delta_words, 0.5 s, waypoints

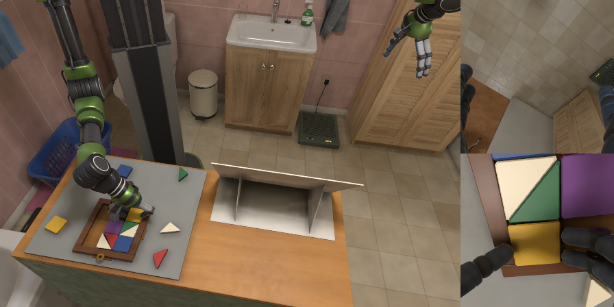R -288 866 474, 0 100 0, -99 0 16, 44, tips 0 -31 129, 12 31 131, -12 31 131. L 571 482 823, 13 99 -6, -36 10 93, 126, tips 0 75 145, 12 -74 147, -12 -74 147. Base. Camera 897, 3 75 66, 100 -3 0

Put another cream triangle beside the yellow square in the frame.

R right 5 up 20 near 1 tipnear 2 ccw 13 tipright 1 open 1t500499501i500501500m500501500 L right 0 tipaway 0 B500500500
